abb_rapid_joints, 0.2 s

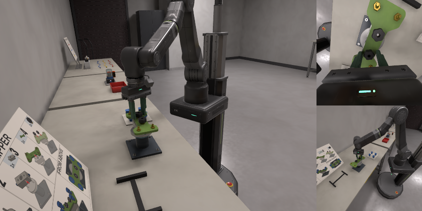R joints -14 40 77 0 64 108, 598 69 1000, 0 0 -100, 100 -6 0, 42. Torso joints 487. Base. Camera 1111 657 1323, -69 -64 -35, -67 74 -5
MoveAbsJ [-14.2,39.9,76.5,-0.1,63.6,107.7], vmax, fine, tool0;
g_MoveTo 41.8;
Set_torso [487.0];
Set_base [0.0,0.0,0.0];

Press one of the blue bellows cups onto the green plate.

MoveAbsJ [-14.1,38.7,76.4,-0.1,65.0,107.6], vmax, fine, tool0;
Set_base [-0.1,0.1,0.0];
